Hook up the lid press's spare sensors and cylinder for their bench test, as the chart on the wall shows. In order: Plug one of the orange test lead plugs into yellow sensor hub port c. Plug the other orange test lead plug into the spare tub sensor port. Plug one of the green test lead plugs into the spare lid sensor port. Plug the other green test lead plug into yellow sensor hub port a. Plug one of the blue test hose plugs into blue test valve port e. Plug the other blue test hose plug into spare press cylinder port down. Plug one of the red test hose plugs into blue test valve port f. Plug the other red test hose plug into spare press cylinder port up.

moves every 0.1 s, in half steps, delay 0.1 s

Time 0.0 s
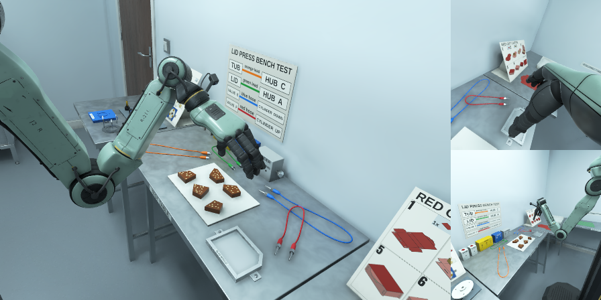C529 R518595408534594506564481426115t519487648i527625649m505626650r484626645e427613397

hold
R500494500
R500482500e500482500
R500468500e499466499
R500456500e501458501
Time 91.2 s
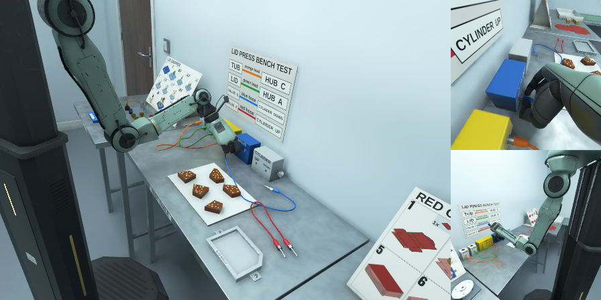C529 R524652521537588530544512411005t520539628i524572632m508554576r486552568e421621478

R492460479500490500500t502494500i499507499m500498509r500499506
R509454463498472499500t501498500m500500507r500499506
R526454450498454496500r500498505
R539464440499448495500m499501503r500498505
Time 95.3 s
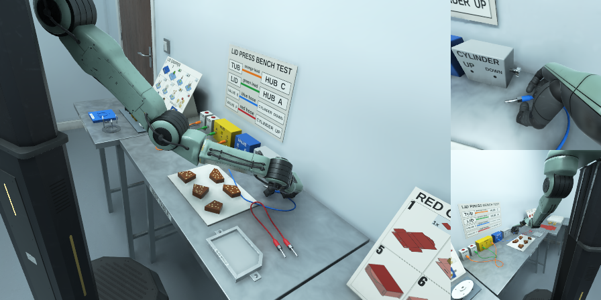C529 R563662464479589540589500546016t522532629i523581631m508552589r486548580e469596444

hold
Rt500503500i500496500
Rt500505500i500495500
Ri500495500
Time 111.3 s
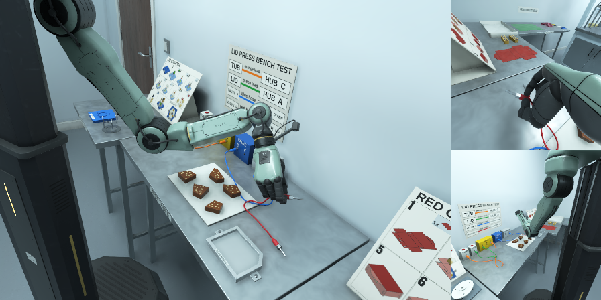C529 R555632424546588492476504403000t522541628i526566631m508554576r486552568e451611461

R458470584502472497500
R456478588504472498500
R456484591504474498500
R456492591503474499500
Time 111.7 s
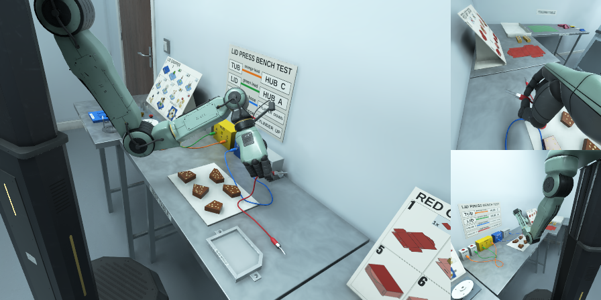C529 R545627443549587503496506400000t522541628i525566631m508554576r486552568e438617465

R456500591504472500500
R456506591505472503500
R456512588505474503500
R457518589503474502500
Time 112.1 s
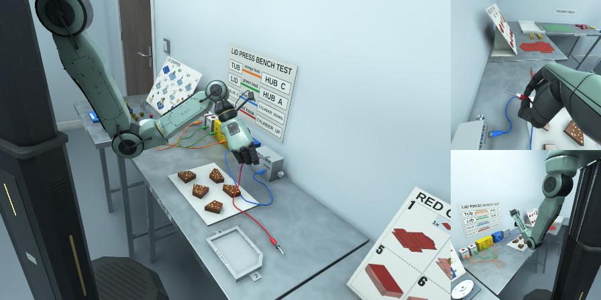C529 R535628464547587515516508402000t522541628i525566631m508554576r486552568e427621468

R457524589502474504500
R460532585503474507500
R462538582502474508500
R464546579501476510500
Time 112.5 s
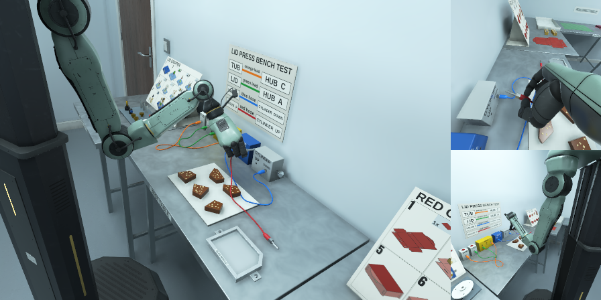C529 R526634483539589524534510407000t522541628i525566631m508554576r486552568e418623469

R465554572500478512500
R469564563500482512500
R478564552498486511500
R491556541498490508500
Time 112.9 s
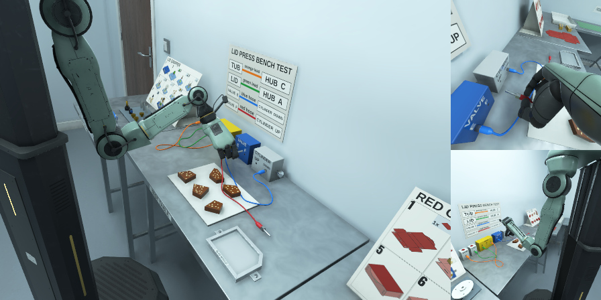C529 R519646496530592527545512411000t522541628i525566631m508554576r486552568e414624469

R503544530499494506500
R510526518
R510512511502498501500t502508497i501492496
Rt502507497r500500499
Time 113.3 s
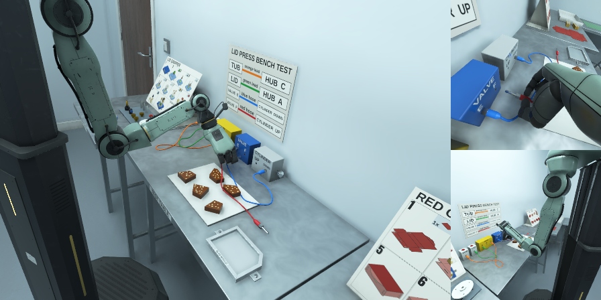C529 R519654502525593527548512413000t522541628i525566631m508554576r486552568e415623470

Rt501504499i500495498m500501499
Rm500501500
Rr500500501
Rm500499501
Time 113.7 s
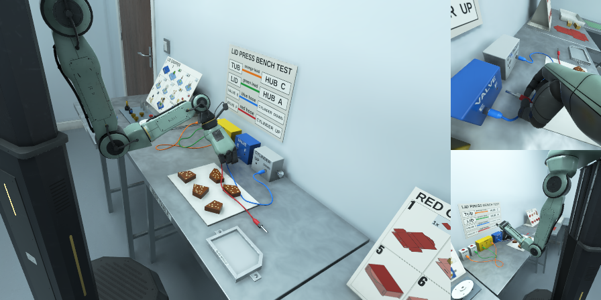C529 R520654502525593527548513413001t523540629i525566631m508554576r486552567e415623470

hold
hold
R500500500
hold
R504500500500498500500
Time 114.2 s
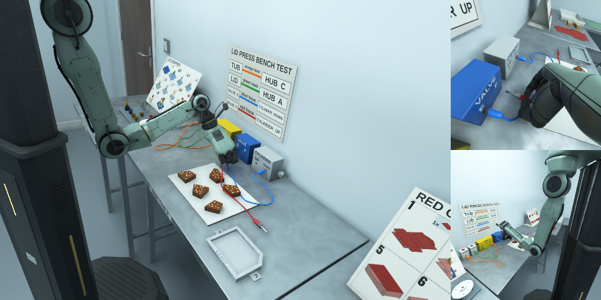C529 R520654502525593527548513413000t523540629i525566631m508553576r486552568e415623470

R510498504502490497500
R513498506503486495500
R515498507
R515498509501496498500
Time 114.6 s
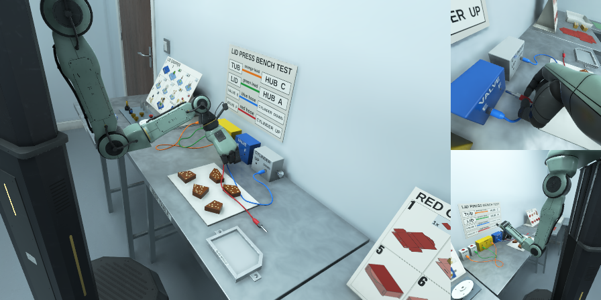C529 R522654503525592530555513417000t523540629i525566631m508553576r486552568e415623470

R517500510
R514502508
R510500506
R507498504
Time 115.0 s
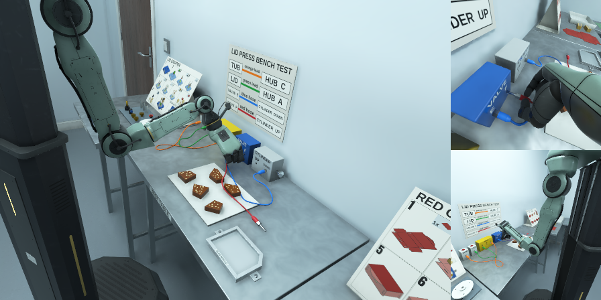C529 R525654505525592531555513418000t522540629i525566631m508553576r486552568e417623471

hold
R501500503
hold
R500500500
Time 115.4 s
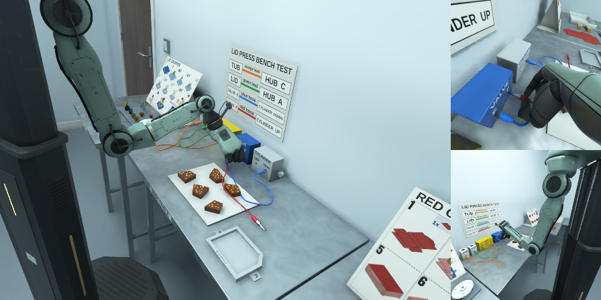C529 R526654506525592531555513418000t523540629i525566631m508553576r486552568e418623472

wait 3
R502498501t501506497i501494496m500500501r500499501
R504496505t501510495i502490494
R509496508t502513494i503487492
R513498510t502515493i503486491r500500499
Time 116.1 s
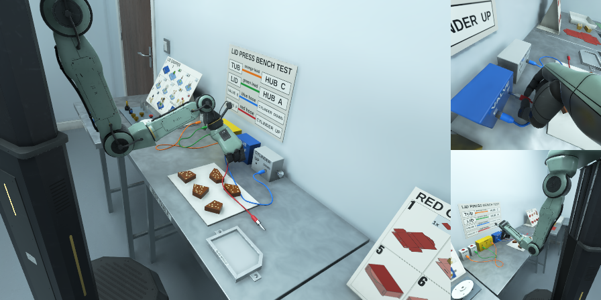C529 R527654506525592531555513418000t522540629i525566631m508553577r486551569e419622472

R518498513t503518491i503483489m500501499
R520498517500500500500t504520489i503481486
R518498516t504523487i504478484
R522496518t506525485i505476482m500500499
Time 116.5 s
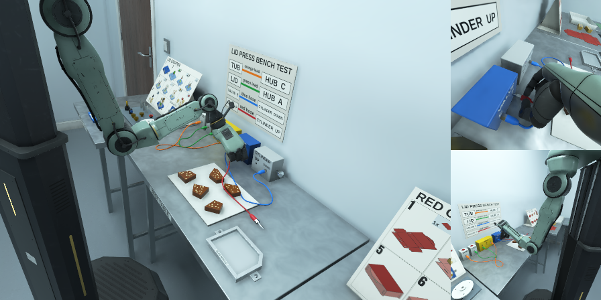C529 R529654507525592530555513417000t521541629i526566631m508554577r486551568e422622474

R525496520t507527483i506474480
R525498520t507527483i506474480
hold
hold
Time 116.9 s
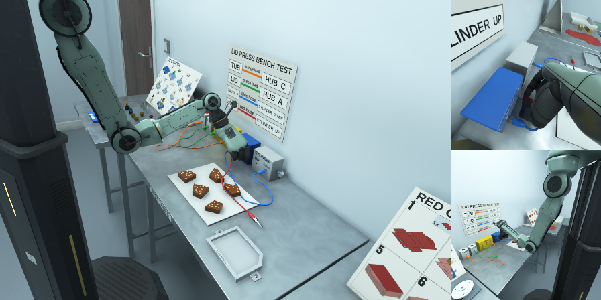C529 R532654510525592530555513417000t520541628i524567632m508554576r486551568e425621476

hold
R506498506
R502498504
R500500500
